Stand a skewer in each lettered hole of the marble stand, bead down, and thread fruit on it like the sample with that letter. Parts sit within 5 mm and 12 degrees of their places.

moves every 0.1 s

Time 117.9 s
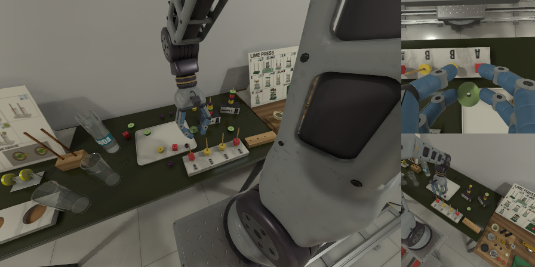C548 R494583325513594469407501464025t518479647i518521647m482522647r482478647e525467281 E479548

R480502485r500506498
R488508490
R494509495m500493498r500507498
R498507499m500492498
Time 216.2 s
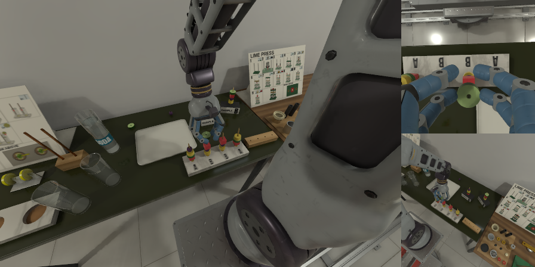C548 R507588323515595474407505464017t518481645i518514644m482522646r482478646e529466277 E479548

R500511500
R501513499
R501515498
R501517499
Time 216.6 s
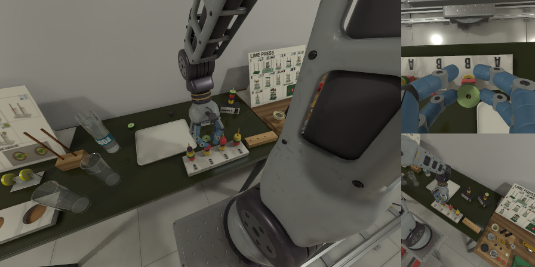C548 R507594323515595473407505464017t518481645i518514644m482522646r482478646e527467281 E479548

R501513499
R501507500
R500503500
hold
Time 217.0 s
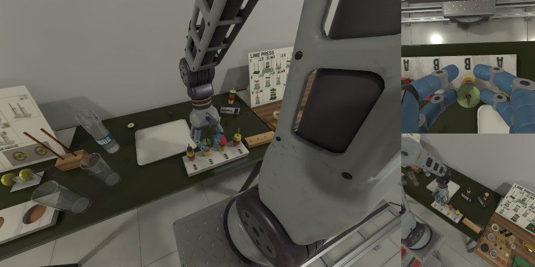C548 R507598322515595473407505464017t518481645i518514644m482522646r482478646e526467284 E479548

R500500500
hold
hold
Rt500497500i500504501m500497499r500502499
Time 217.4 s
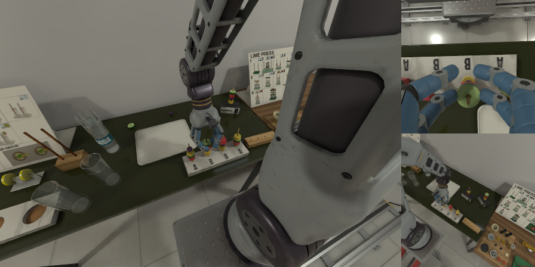C548 R507598322515595473407505464017t518481645i518514644m482522646r482478646e526467284 E479548

Rt500493501i500510502m500503500r500497500
Rt500490501i500514502m500507501r500493500
Rt500492501i500512501m500508501r500493501
Rm500505500
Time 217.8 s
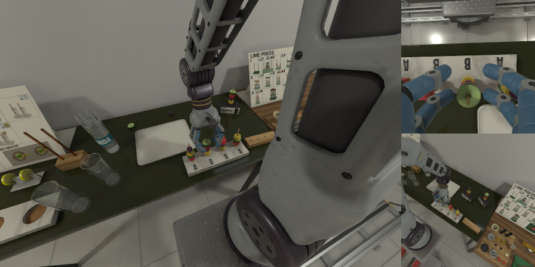C548 R507598322515595473407505464041t518471646i518528646m482529647r482471647e526467284 E479548

Rm500502500r500498500
hold
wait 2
R501495500503500504500
R501487499505500507500
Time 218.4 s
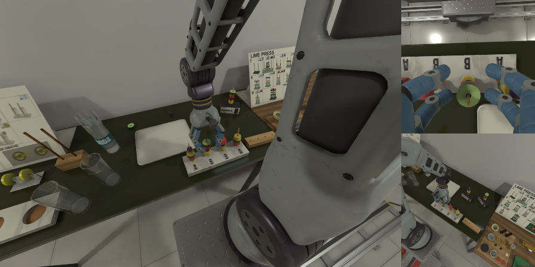C548 R507597322513596474407503464043t518470647i518530646m482530647r482471646e527467282 E479548

R500475498504500506500
R499467499501500502500
R497466501
R492473505
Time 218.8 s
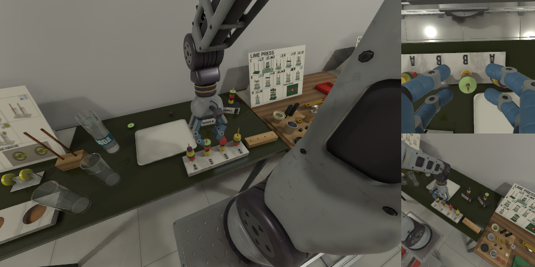C548 R507586322508597478407500464043t518470647i518530646m482530647r482471646e533465270 E479548

R482487510
R472500514
R462509519
R457513522
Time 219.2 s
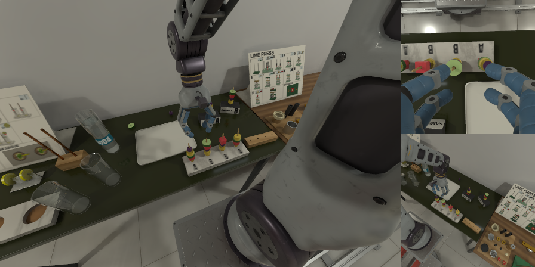C548 R495583328509597478407500464044t518470647i518530646m482530647r482471646e528466277 E479548

R455516523
R456517522
R456516522
R455514521
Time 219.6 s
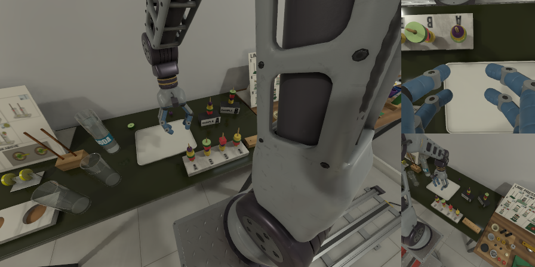C548 R476590338509597477407501464044t518470647i518530646m482530647r482471646e515471292 E479548

R454513520
R454514520
R456515522
R456516524
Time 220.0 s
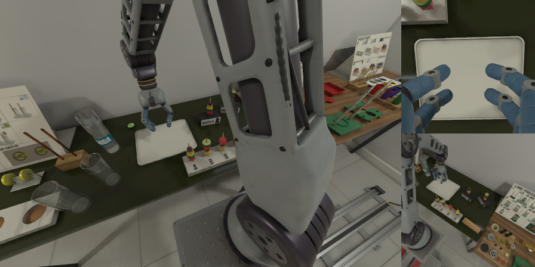C548 R457596347509597477407501464044t518470647i518530646m482530647r482471646e501480303 E479548

R455516523
R454516522
R453517523
R453518524
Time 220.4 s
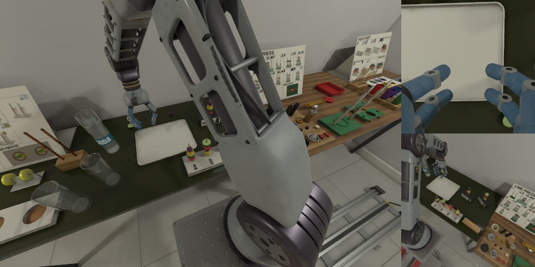C548 R437602358509597477407501464044t518470647i518530646m482530647r482471646e487493313 E479548

R454517523
R455516522
R459514521
R465514519
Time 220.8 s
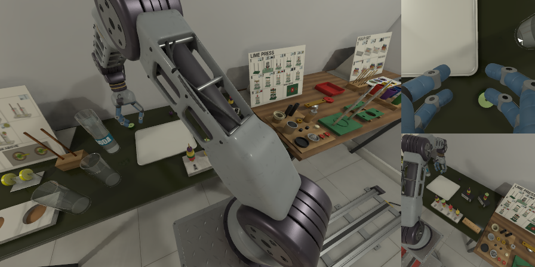C548 R417609367509597477407501464044t518470647i518530646m482530647r482471646e474511322 E479548

R475516514
R484518508
R492514503
R497510501
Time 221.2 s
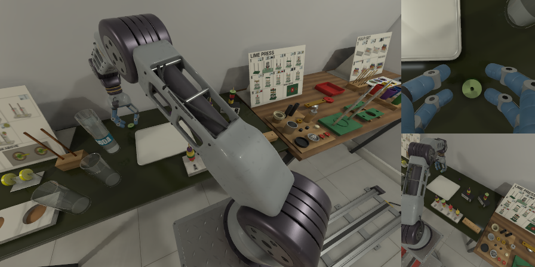C548 R410616371509597477407500464044t518470647i518530646m482530647r482471646e468522325 E479548

R500505500
hold
hold
R500500500
R500501500
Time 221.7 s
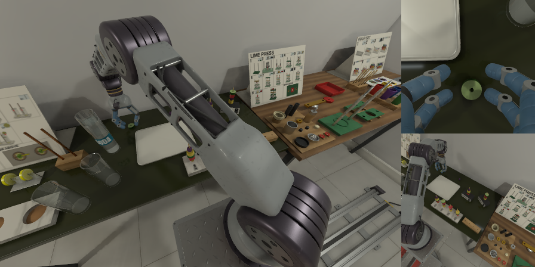C548 R409617371509597478407500464044t518470647i518530646m482530647r482471646e468522325 E479548

R499503500
R498507500
R497511500
R498513500
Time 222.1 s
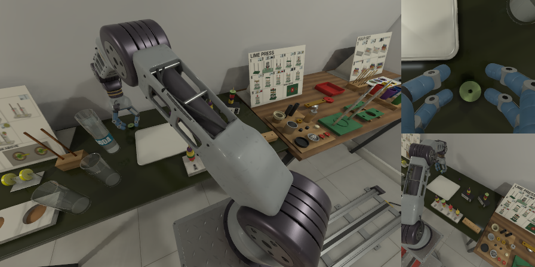C548 R409619371509597478407500464044t518470647i518530646m482530647r482471646e467524326 E479548

R499512500
R500508500
R500504499
hold
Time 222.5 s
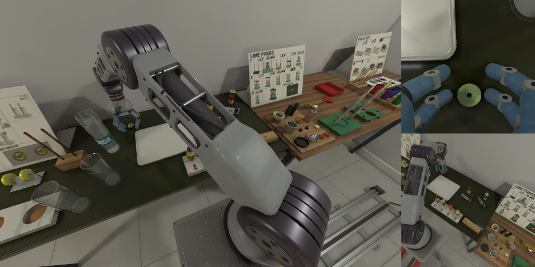C548 R408623371508597478407500464044t518470647i518530646m482530646r482470646e467525326 E479548

hold
R500502500
hold
Rr500500501
Rm500501501
hold
Rt500502500i500499500m500499500r500502500
Rt500505500i500495500m500495500r500505500
Rt500505500
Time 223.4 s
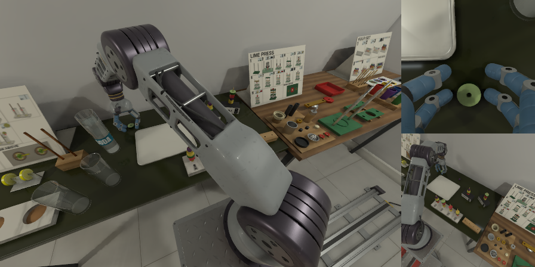C548 R408623371509597478407500464040t518473647i518529646m482529647r482470647e467525326 E479548

Rt500505500i500495500m500495500r500505500
Rt500505500i500495500m500495500r500505500
Ri500495500m500495500r500505500
Rm500495500r500505500
